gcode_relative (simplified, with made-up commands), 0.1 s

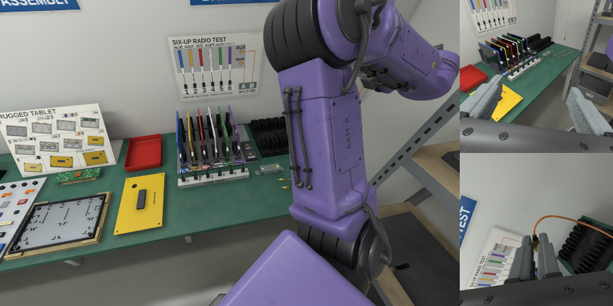R 265 -716 1300, 72 -61 -32, -61 -34 -72, 11. L 383 217 1187, 13 -95 -29, -98 -8 -18, 94. Base. Head -42 47. Camera 109 -54 1534, 51 -46 -73, -67 -74 0

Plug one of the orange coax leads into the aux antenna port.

T1 G91 G1 X0.0 Y0.0 Z0.0 A0.0 B0.0 C0.0 S0.1
